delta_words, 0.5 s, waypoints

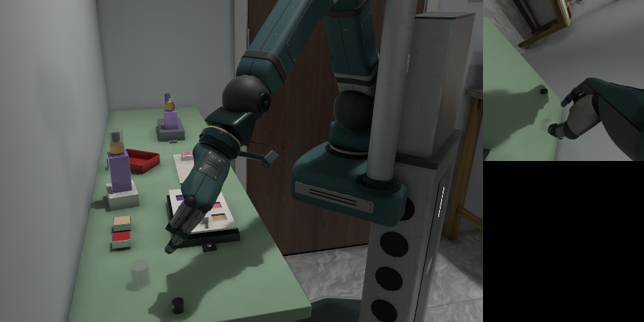R -96 335 557, -50 87 2, -11 -4 -99, 28, tips 15 17 125, 15 76 125, 6 44 74. Camera 1218, 0 36 93, 100 0 0

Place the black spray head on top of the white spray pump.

R right 15 down 21 near 73 tipaway 3 ccw 11 tipleft 5 open 1t500500500i500500500m500500500
